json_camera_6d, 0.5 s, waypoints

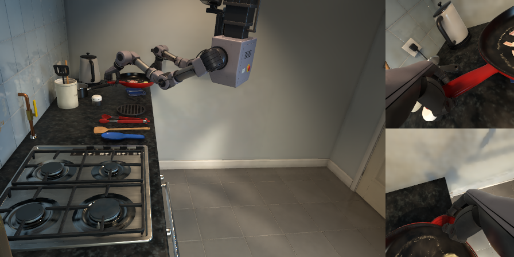R -350 -433 2171, -68 72 -13, 23 39 89, 5, tips 16 35 123, 21 57 126, 5 54 126, -11 53 122, -28 49 109. L -528 -298 1827, -7 91 42, 89 24 -38, 10, tips 15 -31 123, 22 -61 124, 5 -53 125, -11 -54 121, -31 -62 108. Base. Camera 695, 10 -90 -43
{"right": {"position": [-0.350, -0.433, 2.171], "rotation": [-0.695, -0.575, 0.431, 0.234, 0.386, 0.892], "gripper": 0.005, "thumb": [0.016, 0.035, 0.123], "index": [0.021, 0.057, 0.126], "middle": [0.005, 0.054, 0.126], "ring": [-0.011, 0.053, 0.122], "little": [-0.028, 0.049, 0.109]}, "left": {"position": [-0.528, -0.298, 1.827], "rotation": [0.442, -0.350, 0.826, 0.895, 0.240, -0.377], "gripper": 0.010, "thumb": [0.015, -0.031, 0.123], "index": [0.022, -0.061, 0.124], "middle": [0.005, -0.053, 0.125], "ring": [-0.011, -0.054, 0.121], "little": [-0.031, -0.062, 0.108]}, "base": [0.000, 0.000, 0.000]}

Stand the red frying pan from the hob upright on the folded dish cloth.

{"right": {"position": [-0.355, -0.398, 2.187], "rotation": [-0.694, -0.580, 0.426, 0.242, 0.370, 0.897], "gripper": 0.000, "thumb": [0.020, 0.066, 0.108], "index": [0.019, 0.032, 0.113], "middle": [0.005, 0.034, 0.113], "ring": [-0.011, 0.048, 0.120], "little": [-0.028, 0.049, 0.109]}, "left": {"position": [-0.533, -0.263, 1.841], "rotation": [0.440, -0.349, 0.828, 0.895, 0.248, -0.371], "gripper": 0.000, "thumb": [0.019, -0.064, 0.109], "index": [0.021, -0.041, 0.117], "middle": [0.005, -0.046, 0.123], "ring": [-0.011, -0.050, 0.119], "little": [-0.035, -0.060, 0.108]}, "base": [0.000, 0.000, 0.000]}
